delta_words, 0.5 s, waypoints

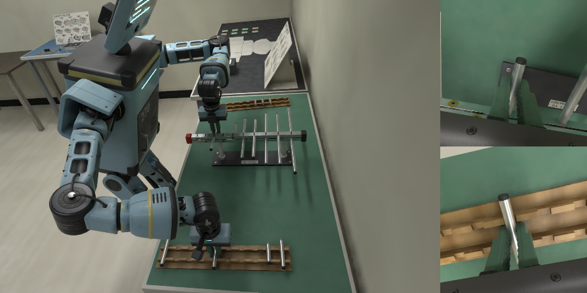R -112 782 478, 0 100 1, -100 0 9, 10. L -103 697 992, 1 100 0, 99 -1 -13, 10. Base. Camera 808, -8 61 79, 99 12 0

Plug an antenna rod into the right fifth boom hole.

R down 1 near 1 close 10 L right 1 away 1 tipaway 0 open 15 B500500500
